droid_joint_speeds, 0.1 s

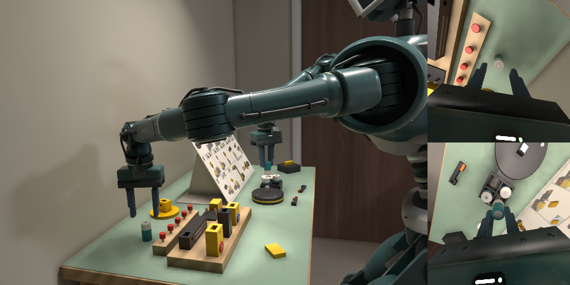R joints 104 32 -123 97 -81 64 -93, 471 -157 856, 1 0 -100, 45 89 0, 25. L joints 81 47 -92 65 88 -79 -38, 560 363 838, 0 0 -100, 84 55 0, 50. Torso joints 364. Base. Camera -75 899 1164, 59 -79 -18, -81 -59 -5

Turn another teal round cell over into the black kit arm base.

[-0.13, -0.03, -0.04, -0.06, -0.10, -0.10, 0.02, 1.00, 0.00, 0.00, 0.00, 0.01, 0.00, 0.00, 0.00, 0.55, 0.000, 0.000, 0.000, 0.00]
